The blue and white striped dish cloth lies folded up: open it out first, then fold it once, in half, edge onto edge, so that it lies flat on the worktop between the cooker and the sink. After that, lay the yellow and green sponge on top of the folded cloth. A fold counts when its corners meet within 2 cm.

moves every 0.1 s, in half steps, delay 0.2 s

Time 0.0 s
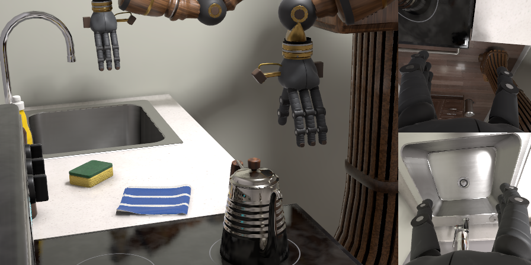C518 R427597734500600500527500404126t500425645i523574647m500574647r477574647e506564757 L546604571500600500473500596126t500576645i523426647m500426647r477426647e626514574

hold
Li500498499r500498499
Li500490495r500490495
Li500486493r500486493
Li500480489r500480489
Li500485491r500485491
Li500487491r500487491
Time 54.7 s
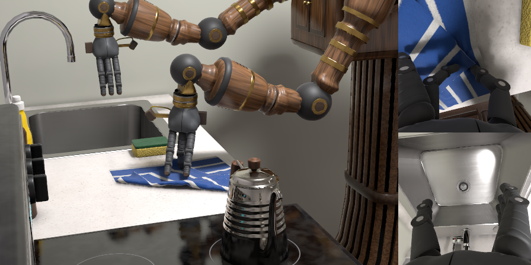C518 R427616734500600500527500404126t500425645i523574647m500574647r477574647e506583756 L485643637493600505513496599020t500520645i523400632m500483646r477397629e568612656

L499500494t500496500m500504500
L501500494t500496500m500504500
L501500494t500496500
L499500494t500496501m500504501
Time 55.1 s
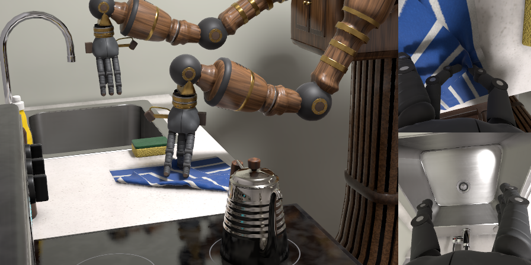C518 R427616734500600500527500404126t500425645i523574647m500574647r477574647e506583756 L485643636493600505513496599011t500516645i523400632m500488646r477397629e567612655

L499500494t500496501
Lt500495500m500504501
Lt500494500m500504501
Lt500494499m500505500
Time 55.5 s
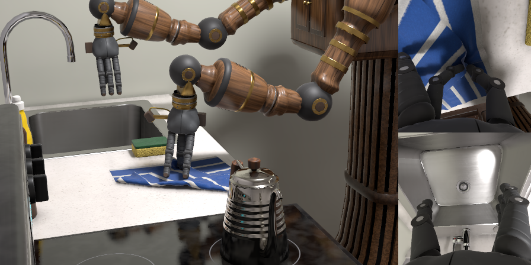C518 R427616734500600500527500404126t500425645i523574647m500574647r477574647e506583756 L485643635493600505513496599002t500512645i523400632m500493646r477397629e567612653

Lt500493499m500503499
Lt500494497m500507497r500501501
Lt500490495i500500499m500513494r500504504
L500498496t500486493i500504503m500519490r500506505
L496478482499502506500i500506505r500506505
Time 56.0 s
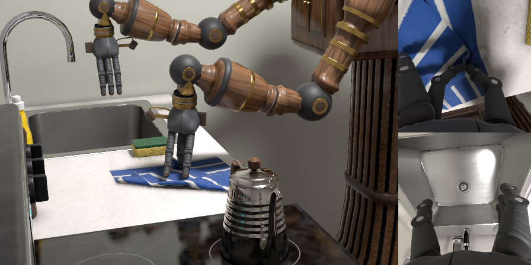C518 R427616734500600500527500404126t500425645i523574647m500574647r477574647e506583756 L485643635493600505513496599000t500510646i523400632m500493647r477397629e567612653

L490456467496502513500i500505504m500519491r500506505
L488442455492504515500i500504503r500506505
L488436451492506513500r500507505
L485436447491508511500i500503502
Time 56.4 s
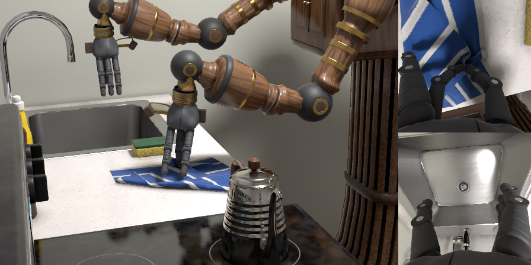C518 R427616734500600500527500404126t500425645i523574647m500574647r477574647e506583756 L484639631489599503514498599000t500510646i523407637m500494647r477404634e567611650

L485440445489508511500
L483442444489508509500r500504502
L483446442491508507500i500501500r500504503
L482454438490508503500i500501501r500505503
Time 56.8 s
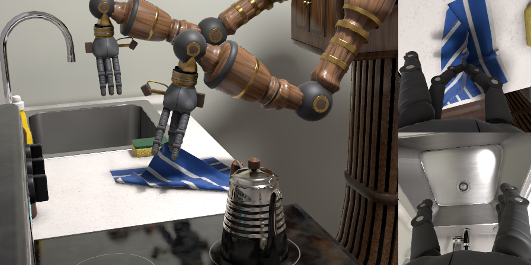C518 R427616734500600500527500404126t500425645i523574647m500574647r477574647e506583756 L480625619479598497519507598000t500510646i523411640m500494647r477411640e565608641

L480466434492508497500i500502501
L477490430498510486500i500504502r500500499
L477516428503510479500i500502501r500500499
L477536430503508477500i500503501r500502501
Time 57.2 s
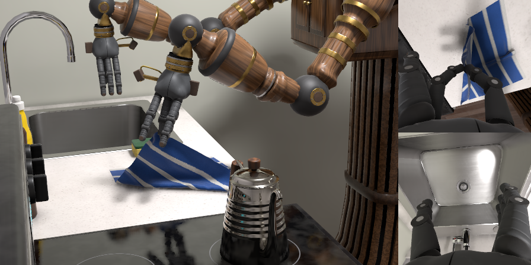C518 R427615734500600500527500404126t500425645i523574647m500574647r477574647e506583756 L476615605477597492525514596000t500510646i523412641m500494647r477416643e560601631

L480546436503508479500i500503502r500505503
L483552442500510488500r500506503
L485554443495510495500i500504502r500503501
L487556445494508499500i500501500
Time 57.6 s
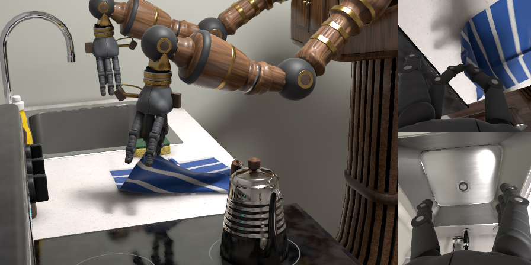C518 R427616734500600500527500404126t500425645i523574647m500574647r477574647e506583756 L471622590493600496534506594000t500510646i523416643m500494647r477417643e551589624

L485554447496506502500r500501500
L486550453496504502500i500501500
L487544459i500502501
L490536469i500503501
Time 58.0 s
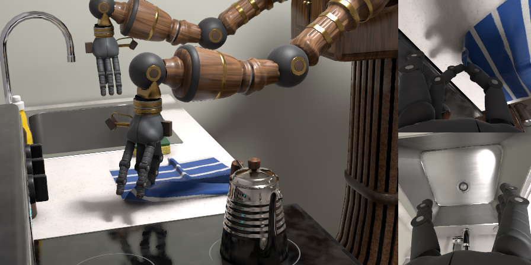C518 R427616734500600500527500404126t500425645i523574647m500574647r477574647e506583756 L468634578496600495540506591000t500510646i523419644m500494647r477421644e547581620

L493526477498502500500i500503501
L496514486
hold
hold
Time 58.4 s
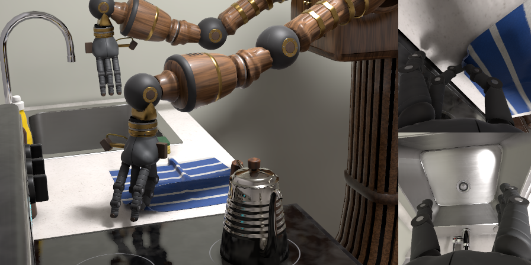C518 R427616734500600500527500404126t500425645i523574647m500574647r477574647e506583756 L466642570496600494541507591000t500510646i523422645m500494647r477422645e541568618

hold
hold
L500500500500500502500t500489495i500497499m500516492r500498499
Lt500498497i500488494m500504496r500489494
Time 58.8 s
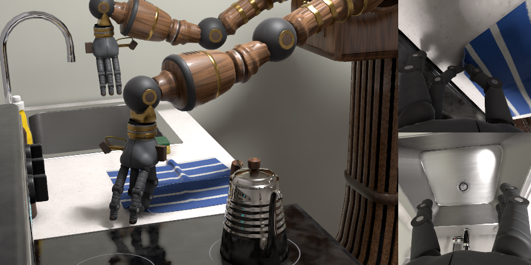C518 R427616734500600500527500404126t500425645i523574647m500574647r477574647e506583756 L466643570496600493541508591000t500510646i523423645m500494647r477422645e540566617

L501500496498500502500t500510499i500481489m500490499r500479487
L499498494497500504500t500513499i500482488m500485500r500482489
L499500494497500506500t500514500i500487491m500483501r500488491
L497498494497500506500t500509500i500491493m500490501r500492494
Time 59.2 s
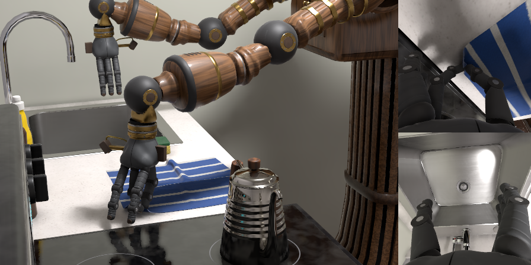C518 R427616734500600500527500404126t500425645i523574647m500574647r477574647e506583756 L465643569494600493541509591001t500511645i523413640m500493646r477413640e541568617

L497498494497500504500t500504500m500496500
L499498494
L500482496i500499499
L500464500
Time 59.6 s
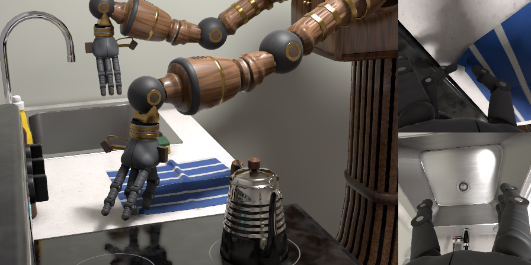C518 R427616734500600500527500404126t500425645i523574647m500574647r477574647e506583756 L465643568490599490541513590028t500523645i523398630m500478647r477398630e543573617

L504456520498506500500
L509454543498514500500
L515468569500524500500
L517484589500530498500
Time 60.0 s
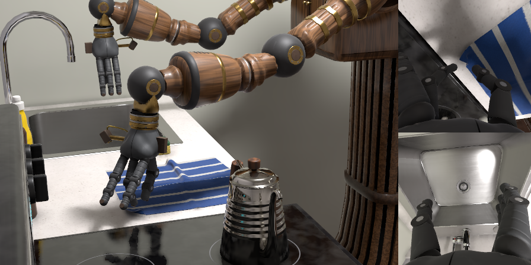C518 R427616734500600500527500404126t500425645i523574647m500574647r477574647e506583756 L465636569490599489542514589028t500524645i523398630m500478647r477397629e546577618

L520494598500534498500
L520496598500534498500
L520498598500534498500
L520498598500534498500
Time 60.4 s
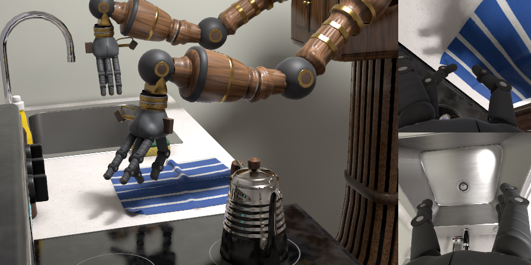C518 R427616734500600500527500404126t500425645i523574647m500574647r477574647e506583756 L468631587488599491560515578028t500524645i523399630m500478647r477397629e553591625

L520502598500534498500
L520508596500534498500
L520510596500532498500
L518510593500532498500
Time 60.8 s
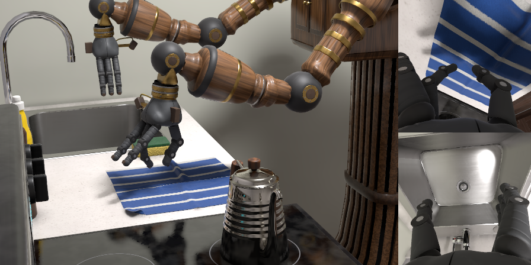C518 R427616734500600500527500404126t500425645i523574647m500574647r477574647e506583756 L473631608486599493579515560028t500524645i523399630m500478647r477397629e558602637

L517508585500530498500
L515508575500526498500
L514506563500520498500
L510506549500516500500
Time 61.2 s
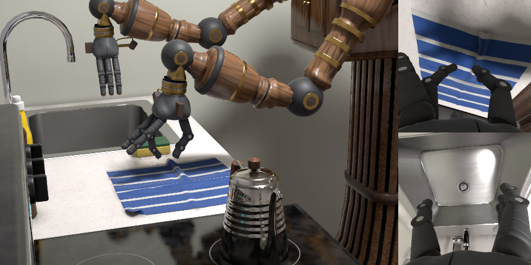C518 R427616734500600500527500404126t500425645i523574647m500574647r477574647e506583756 L477634629486599496591515539028t500524645i523399630m500478647r477397629e562608652

L506502530500510500500
hold
L500500502
hold
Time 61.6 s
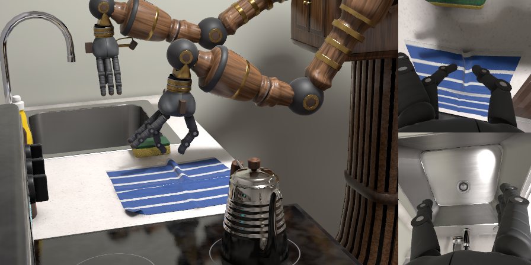C518 R427616735500600500527500404126t500425645i523574647m500574647r477574647e506583756 L479635639486599497595514527028t500524645i523399630m500478647r477397629e564610662

hold
L500512498501500492500
L500528496502502484500
L498534496502502486500
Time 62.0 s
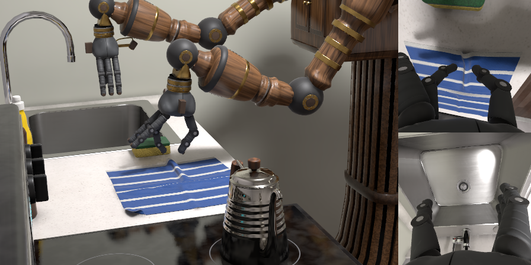C518 R427616734500600500527500404126t500425645i523574647m500574647r477574647e506583756 L479635640486599497595514527028t500524645i523399630m500478647r477397629e563610662

L498532496503500490500
L500524498
L502516500
L502510502
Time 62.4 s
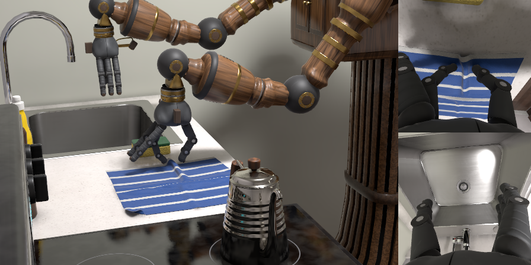C518 R427616734500600500527500404126t500425645i523574647m500574647r477574647e506583756 L479642639497600499596503527028t500524645i523399630m500478647r477397629e560608660

hold
hold
L500506500
Lt500504501m500497500
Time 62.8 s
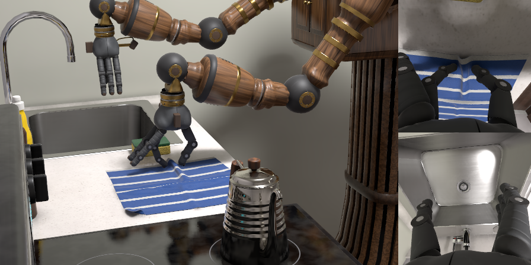C518 R427615735500600500527500404126t500425645i523574647m500574647r477574647e506583756 L479643639497600499596503527027t500523644i523399630m500478647r477397629e561608659

L502506502t500513501m500491500
L504506501t500515501
L506506501t500516501
L508506501t500513501
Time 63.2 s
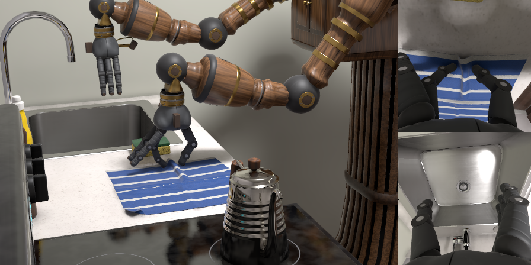C518 R427616734500600500527500404126t500425645i523574647m500574647r477574647e506583756 L479643639497600499596503527031t500524644i523399630m500475647r477397629e561608659

L510506501t500511501
L508506503
L506506501
Lt500501500m500504499
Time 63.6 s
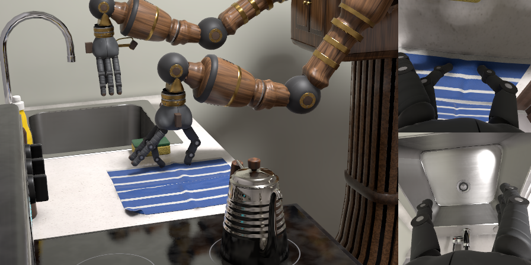C518 R427616734500600500527500404126t500425645i523574647m500574647r477574647e506583756 L480643639497600499596503527049t500535645i523399630m500469647r477397629e561609660

Lt500494500i500501501m500511498r500502502
Lt500489498i500504504m500516496r500506505
Lt500488498i500507506m500514496r500508506
Lt500491499i500508506m500507499r500507506
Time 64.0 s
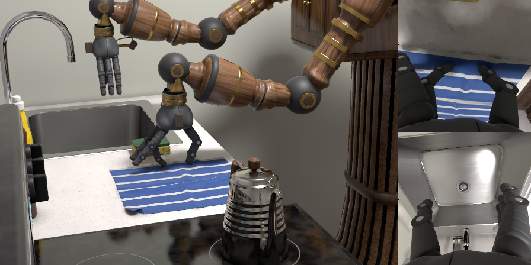C518 R427616735500600500527500404126t500425645i523574647m500574647r477574647e506583756 L480643639497600499596503527046t500536644i523399631m500473646r477398629e562609660

L500504500i500506505m500501501r500506505
Lt500498501i500504503m500498502r500507505
Li500503502r500502502
Li500499499m500498501r500498499
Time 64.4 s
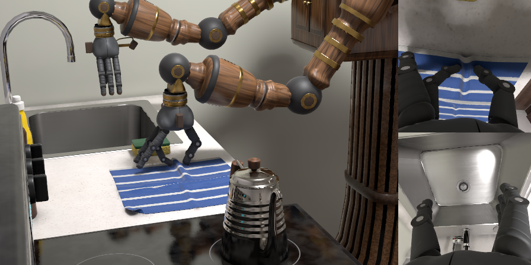C518 R427616734500600500527500404126t500425645i523574647m500574647r477574647e506583756 L481644639497600499596503527024t500526643i523407637m500484644r477405636e562609660

Lt500500501i500497497m500498501r500497498
Li500497497m500498501r500496497
Li500497498m500498501r500495496
Li500497498
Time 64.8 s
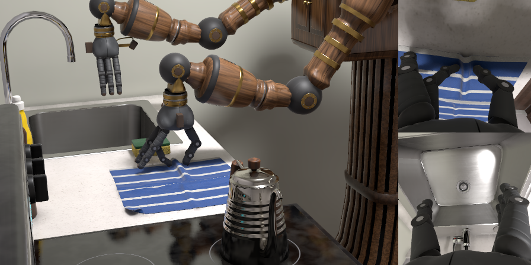C518 R427615734500600500527500404126t500425645i523574647m500574647r477574647e506583756 L481644639497600499596503527026t500526644i523408637m500482645r477406637e562609660

L500504500i500497498
L500486500499500506500t500501501i500497498m500498501r500497497
L500464500498500514500t500503501i500496496m500495501r500496497
L502464500498500512500t500503501i500495495m500492501
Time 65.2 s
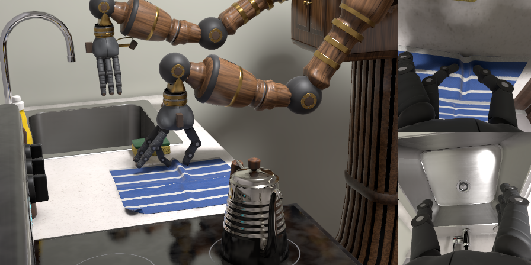C518 R427615734500600500527500404126t500425645i523574647m500574647r477574647e506583756 L481644639497600499596503527027t500526644i523404635m500481646r477403634e562609660

Lt500503500m500493500
Lt500502500i500498498r500496496
Li500495496r500496496
L498500500500498500500
